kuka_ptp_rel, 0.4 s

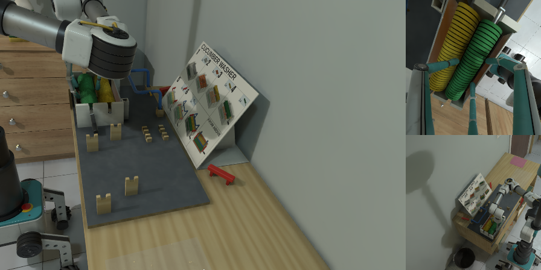R joints 79 30 -86 126 -107 96 97, 340 -19 87, 11 -1 -99, -99 5 -11, 77, tips 0 -47 199, 38 19 199, -39 20 199. Torso joints 370. Base. Camera 245 -1051 635, 42 71 -57, 90 -41 16

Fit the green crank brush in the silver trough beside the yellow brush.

PTP_REL {A1 3.63, A2 -0.44, A3 2.81, A4 -2.34, A5 5.17, A6 1.67, A7 -7.71}
GRIP(64.4)
SET_thumb({thumb_x 0.0, thumb_y 15.8, thumb_z -0.1})
SET_index({index_x -12.3, index_y -8.9, index_z 0.0})
SET_middle({middle_x 11.6, middle_y -8.7, middle_z 0.0})
